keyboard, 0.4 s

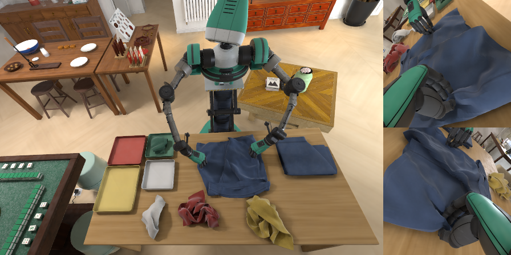R -46 1091 560, 1 100 0, 98 -1 -21, 16, tips 15 30 124, 21 62 126, 4 60 126, -12 57 122, -28 58 109. L 305 1082 605, 0 100 0, 98 0 20, 9, tips 15 -34 124, 21 -60 125, 4 -55 126, -12 -60 121, -28 -56 109. Base. Camera 1108, -7 79 61, 100 9 0

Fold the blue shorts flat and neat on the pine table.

R> d5 f1 s1 x16 thumb 0 5 0 index -1 -6 -1 middle 0 -6 -1 ring 0 -6 0 little 0 -7 0 L> x9 thumb -1 -5 0 index 0 6 0 middle 0 5 0 ring 0 5 0 little 0 5 0
